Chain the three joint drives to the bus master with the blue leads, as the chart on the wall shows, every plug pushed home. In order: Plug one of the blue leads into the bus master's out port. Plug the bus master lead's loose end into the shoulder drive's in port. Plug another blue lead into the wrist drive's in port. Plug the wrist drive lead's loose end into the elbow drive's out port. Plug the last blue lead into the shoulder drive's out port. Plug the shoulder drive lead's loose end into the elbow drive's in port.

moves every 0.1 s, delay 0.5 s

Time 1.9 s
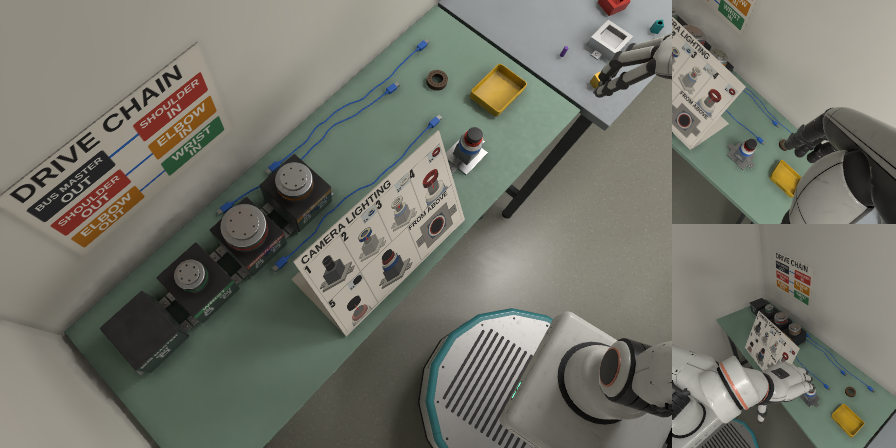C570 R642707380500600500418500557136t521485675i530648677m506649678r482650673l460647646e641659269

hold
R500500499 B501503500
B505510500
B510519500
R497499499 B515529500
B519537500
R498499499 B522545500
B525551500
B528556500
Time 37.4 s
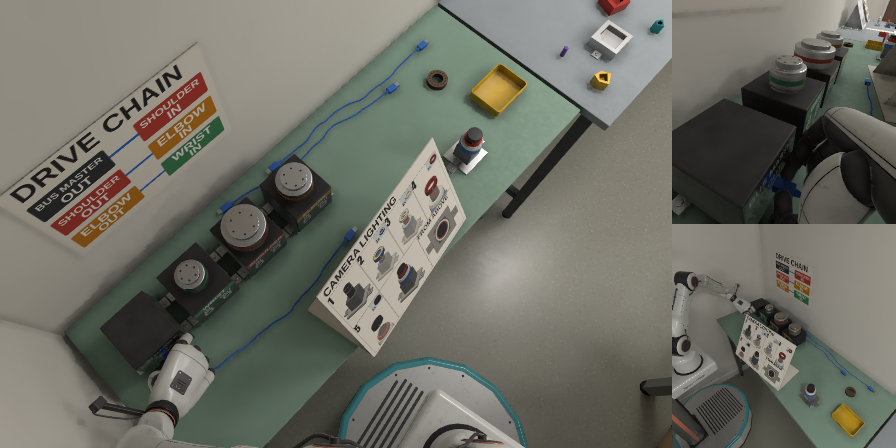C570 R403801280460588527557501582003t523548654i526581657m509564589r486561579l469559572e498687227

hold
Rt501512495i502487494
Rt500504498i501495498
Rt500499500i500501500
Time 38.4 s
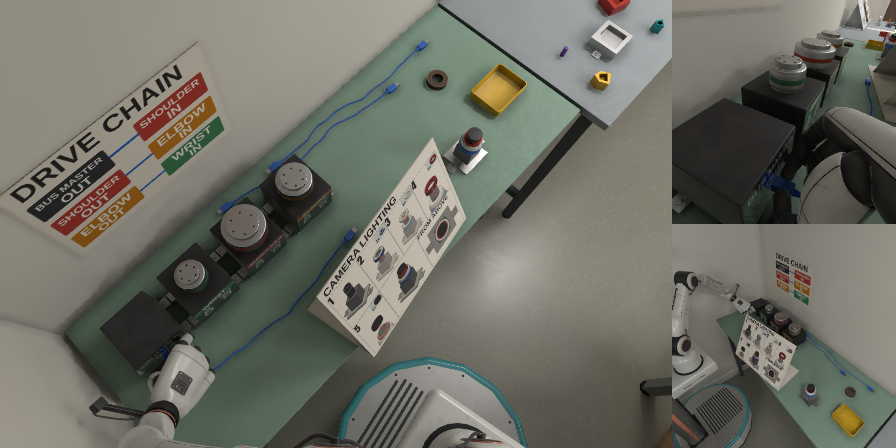C570 R403801280460588526556501583005t524547654i525583657m509564589r486561579l469559572e498686227

Ri500501500m500498510r500498505l502497506
Rm500500507r500498509l501499507
Rm500500503r500499507l501499506
R502497500i500499500m500501503r500499506
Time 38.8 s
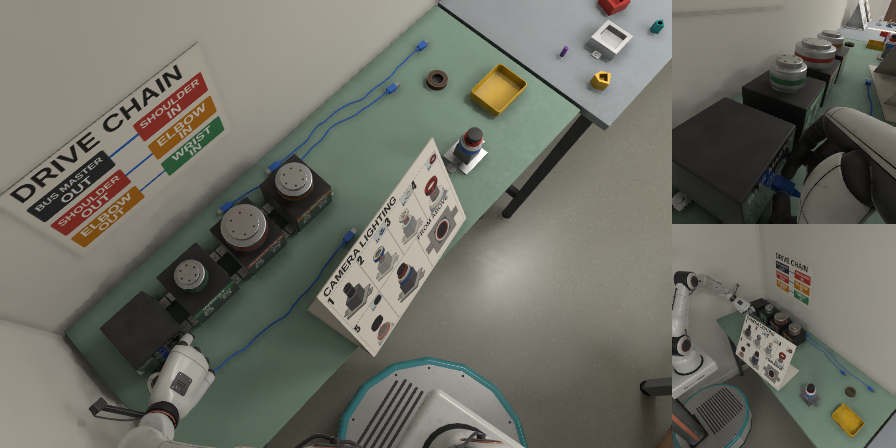C570 R403801279460588526556501583011t524543654i525588657m509563590r486561580l468559573e498686227

R504489498l501500502
R509479496500501500500
R523472501500507499500m500500501r500500501
R537471509499514498500
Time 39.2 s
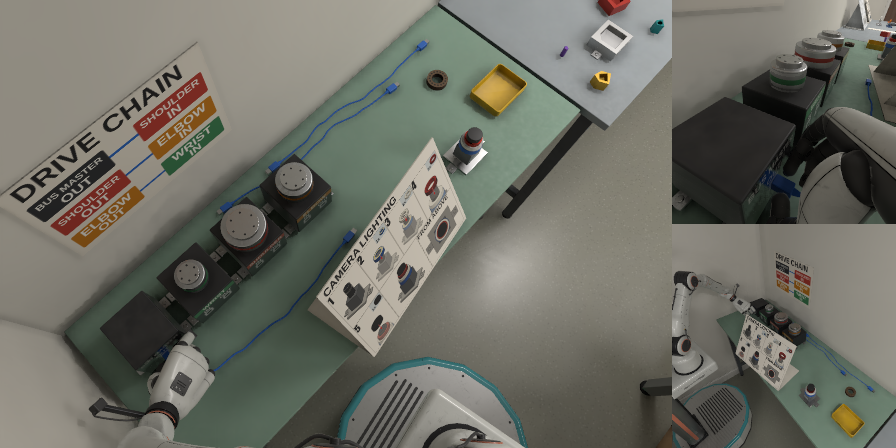C570 R403801279460588526556501583012t524543654i525591656m509561603r486558589l469555581e498686227

R545479521499520498500
R548488530499524498500t500497500i499503500
R548497535498525497500t500496500
R547501538498526497500t500497500
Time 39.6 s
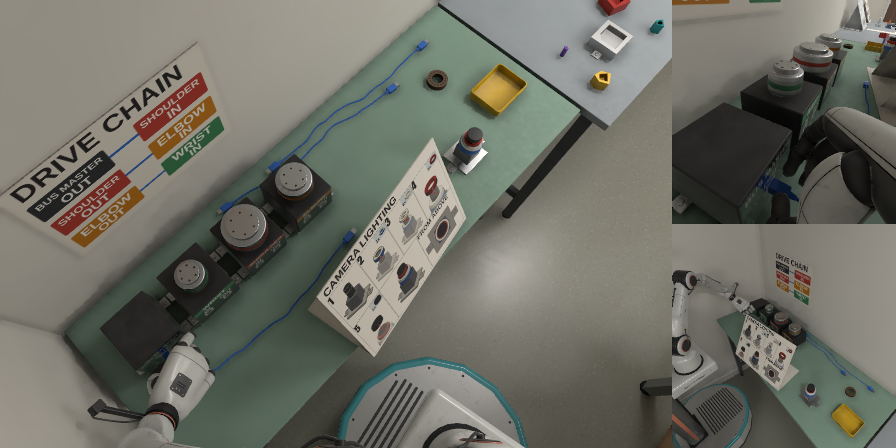C570 R406796279461588527558501582012t524543654i525590657m509562605r486557593l470555584e503682227

R546503538498526497500i500501500
R546504537498526497500
R546504538498526498500
R545505539498526498500
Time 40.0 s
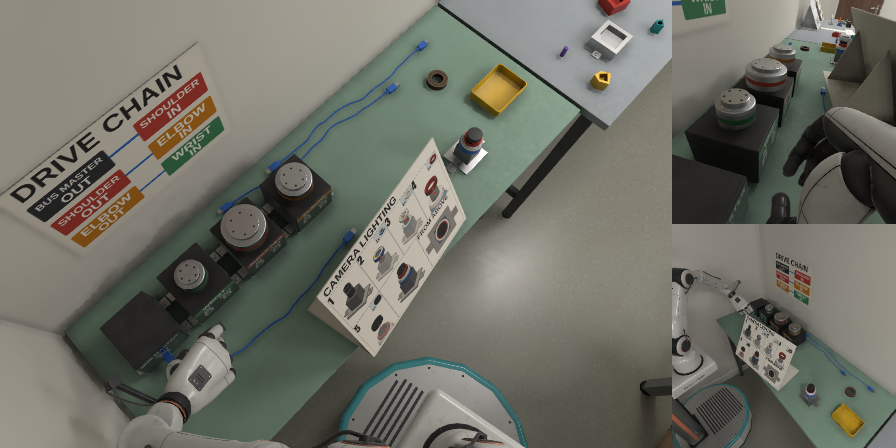C570 R425788288472589535579501561014t524542654i524592657m509562605r486557594l470555584e508678231

R546505539498527498500
R546504539497526498500
R546505538497525499500
R547506538498526499500
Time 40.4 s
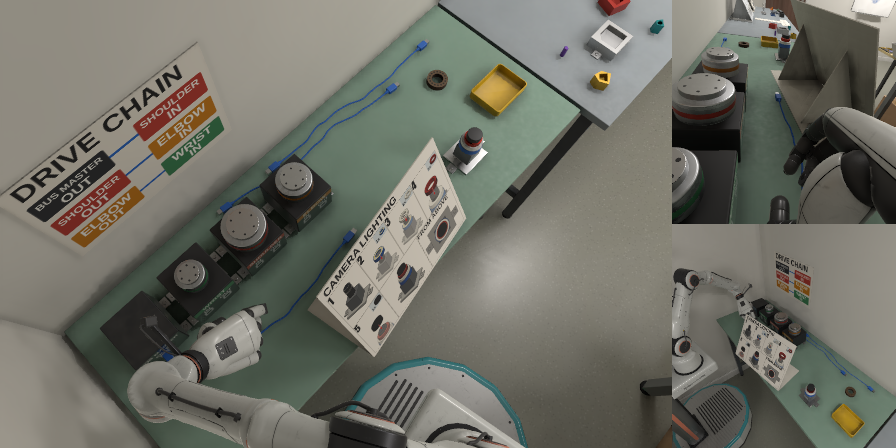C570 R446789304489591539596500528017t524540654i524594657m509562605r486557594l470555584e508680241

R547508537498526499500
R548508537497526500500
R547509536497525500500
R546508535498524500500
